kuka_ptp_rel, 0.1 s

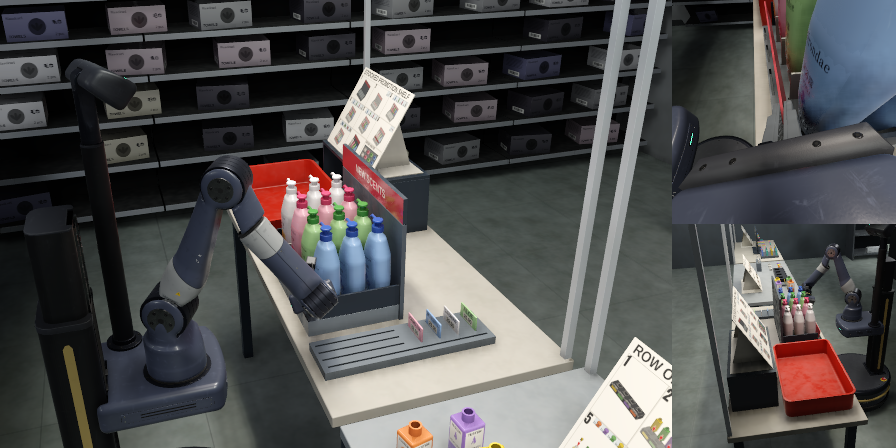R joints 26 31 109 59 80 -159, 409 41 873, 12 88 -46, 96 1 26, 3. Torso joints 372. Base. Camera 19 -1450 1799, 27 86 -43, 95 -30 -1

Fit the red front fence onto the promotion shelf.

PTP_REL {A1 -0.02, A2 0.59, A3 -0.23, A4 -0.03, A5 0.22, A6 0.36}
GRIP(0.1)
